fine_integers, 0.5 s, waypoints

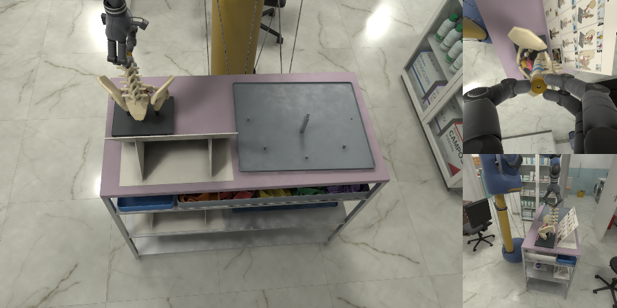R 179 -829 1251, 0 0 -100, 59 -81 0, 19, tips 0 -26 159, 15 16 160, -15 16 161. Base. Camera 1012 -1221 2159, -34 38 -86, 67 74 6
17925,-82900,125071,29867,9670,38,1934,0,-2564,15893,1517,1616,16033,-1517,1623,16086,0,0,0

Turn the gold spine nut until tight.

17743,-82887,125017,31229,3769,31,455,0,-1797,15572,1517,1112,15809,-1517,765,15661,-3,5,1
